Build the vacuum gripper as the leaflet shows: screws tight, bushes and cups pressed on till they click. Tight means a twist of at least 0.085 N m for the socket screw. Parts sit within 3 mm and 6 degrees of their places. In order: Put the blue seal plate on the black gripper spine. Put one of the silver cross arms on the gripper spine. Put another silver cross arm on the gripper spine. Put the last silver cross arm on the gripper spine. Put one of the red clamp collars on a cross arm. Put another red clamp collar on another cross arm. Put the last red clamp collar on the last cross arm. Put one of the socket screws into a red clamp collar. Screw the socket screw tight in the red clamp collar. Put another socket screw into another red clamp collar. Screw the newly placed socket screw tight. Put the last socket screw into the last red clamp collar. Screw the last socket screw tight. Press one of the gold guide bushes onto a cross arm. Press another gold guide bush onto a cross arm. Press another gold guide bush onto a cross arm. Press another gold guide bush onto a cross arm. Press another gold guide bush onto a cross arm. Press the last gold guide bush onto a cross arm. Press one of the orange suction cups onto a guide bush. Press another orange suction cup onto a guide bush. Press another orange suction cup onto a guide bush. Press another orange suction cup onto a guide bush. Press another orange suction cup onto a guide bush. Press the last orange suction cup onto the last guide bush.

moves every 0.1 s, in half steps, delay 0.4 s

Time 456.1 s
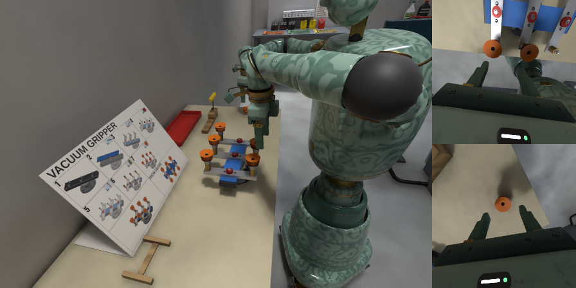C533 R535618530501600500561500579064e593563574 L531590385506600498538500593064e557528324

L513518413500500504500
L509514437
L503508463497500501500
L502504484
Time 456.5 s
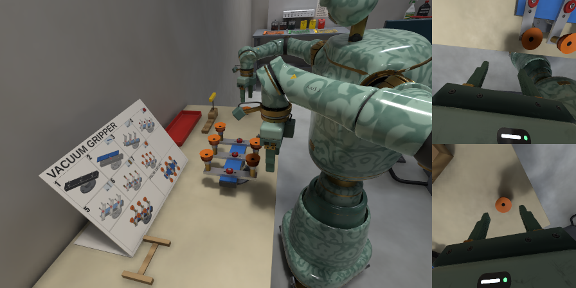C533 R535618530500600500561500579064e593563574 L534593363502600500538500593064e575540308

hold
L500500500500500500500
L500500500
hold
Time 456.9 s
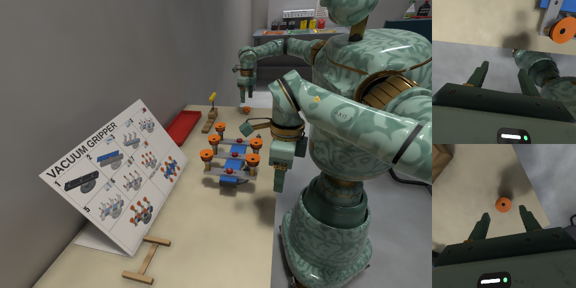C533 R535618530500600500561500579064e593563574 L535595351500600500538500593064e587551302

hold
hold
hold
R501500498
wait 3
R501524498500502500500
R501550498
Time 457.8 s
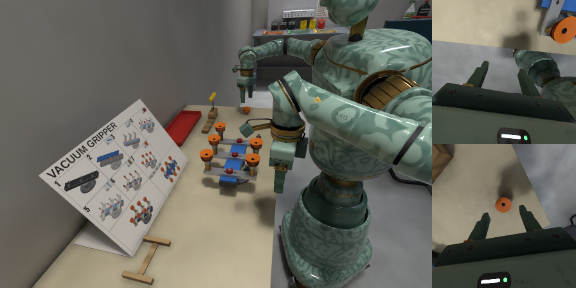C533 R535618530500600500561500579064e593563574 L535596351500600500538500593064e587551301

R501562498
R501564498
R500550500
R502532501
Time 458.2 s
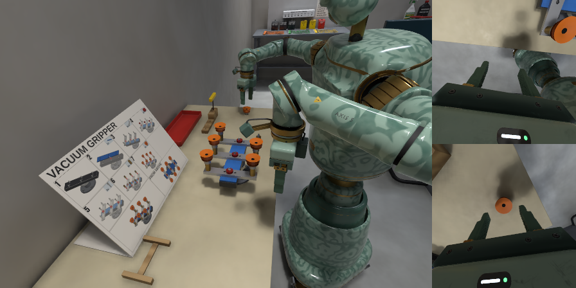C533 R535622529500600500562500579064e593564574 L535596351500600500538500593064e587551301

R502514501
hold
R500500500
hold
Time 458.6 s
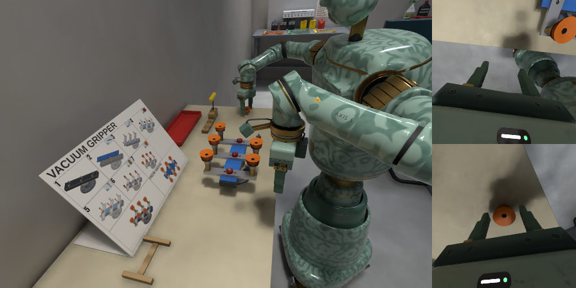C533 R535634529501600500562500579064e592567573 L535596351500600500538500593064e587551301

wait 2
R502498501502500501460
R502498501502500501460
R501498498500500500460
R501500498500500500490
